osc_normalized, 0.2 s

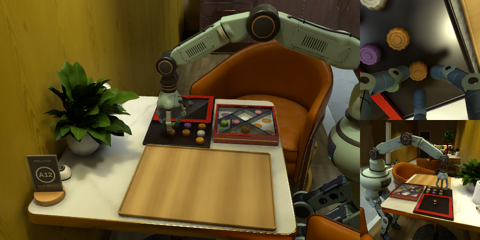R 627 68 797, -1 0 -100, 74 67 0, 32, tips 0 -24 147, 21 12 147, -20 12 147. Base. Camera 216 1231 1538, 26 -82 -50, -96 -29 -2

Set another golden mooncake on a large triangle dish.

[-0.001, -0.004, -0.026, 0.000, 0.000, 0.000, 0.55, 0.000, 0.000, 0.000, 0.000, 0.000, 0.000, 0.000, 0.000, 0.000, 0.000, 0.000, 0.000]
